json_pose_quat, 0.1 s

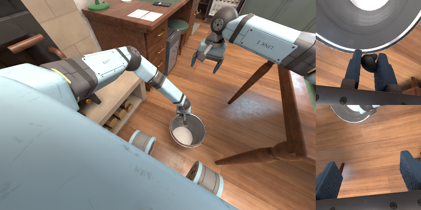R 608 42 744, 0 0 -100, 0 100 0, 94. L 557 45 342, 17 -8 -98, -29 95 -13, 24. Camera 129 33 1061, 48 26 -84, 47 -88 0
{"right": {"position": [0.608, 0.042, 0.744], "rotation": [0.000, 0.000, -1.000, 0.000], "gripper": 0.094}, "left": {"position": [0.557, 0.045, 0.342], "rotation": [0.078, -0.154, 0.983, -0.054], "gripper": 0.024}}

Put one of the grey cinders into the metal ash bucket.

{"left": {"position": [0.554, 0.026, 0.324], "rotation": [0.078, -0.124, 0.987, -0.060], "gripper": 0.014}}
